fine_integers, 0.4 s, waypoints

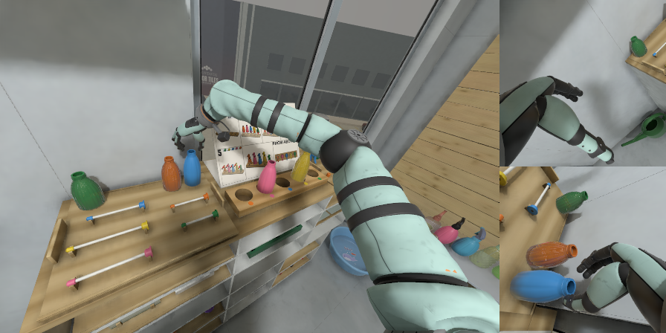R 698 -156 153, 34 -16 -93, 39 92 -1, 38, tips 12 14 104, 18 65 105, 3 65 105. L 411 373 336, 0 0 -100, -100 0 0, 81, tips 13 10 103, 18 -89 104, 3 -90 105. Base. Head -31 19. Camera 227 -48 414, 68 -49 -55, -50 -85 15
69807,-15608,15331,5537,27100,-1221,3816,1248,1410,10441,1786,6464,10522,341,6509,10511,41066,37308,33554,-22173,22213,-9,8060,1270,1036,10330,1781,-8906,10425,345,-8955,10524,0,0,0,-5480,3371

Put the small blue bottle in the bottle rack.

70658,-15946,13044,5566,27162,-1083,3623,1243,1450,10441,1788,6349,10521,340,6361,10512,41105,37283,33546,-22177,22218,-7,8060,1270,1036,10330,1781,-8906,10425,345,-8955,10525,-2,-15,-5,-5477,3371
